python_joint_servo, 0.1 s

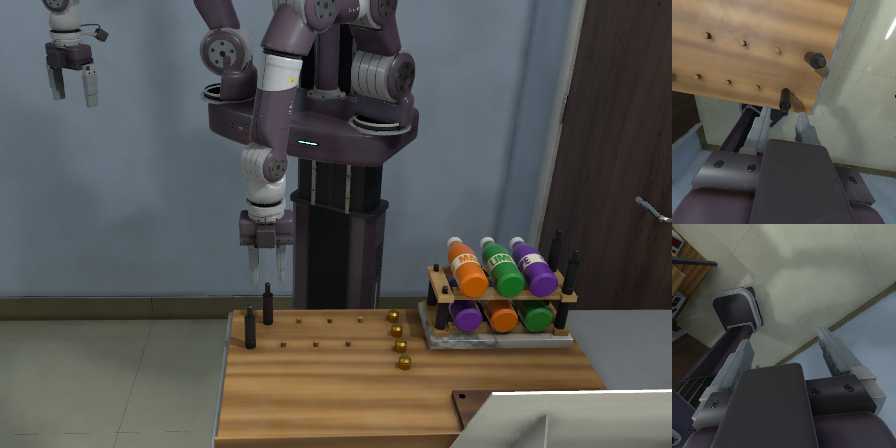R joints 65 19 8 112 0 41 -65, 214 -514 316, 0 0 -100, 0 -100 0, 94. L joints -13 25 50 91 -2 15 47, 377 114 118, -1 1 -100, 52 -86 -2, 38. Torso joints 881. Base. Camera 1273 692 752, -80 -40 -44, -46 89 4
right.servo_j([1.129, 0.328, 0.136, 1.959, -0.001, 0.719, -1.128])
right.gripper.move(0.094)
left.servo_j([-0.235, 0.436, 0.869, 1.596, -0.042, 0.253, 0.818])
left.gripper.move(0.038)
torso.move(0.881)
base.move(0.000, 0.000, 0.000)

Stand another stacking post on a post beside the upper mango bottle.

left.servo_j([-0.238, 0.442, 0.868, 1.591, -0.020, 0.250, 0.799])
